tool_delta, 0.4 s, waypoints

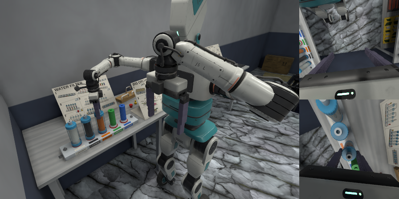R -333 548 824, 0 100 0, -21 0 98, 57. L 44 330 446, 0 100 0, 67 0 -75, 128. Base. Camera 1516, -1 48 88, 100 2 0

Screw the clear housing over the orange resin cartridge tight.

R499500500500500593497 L500500500500500500500
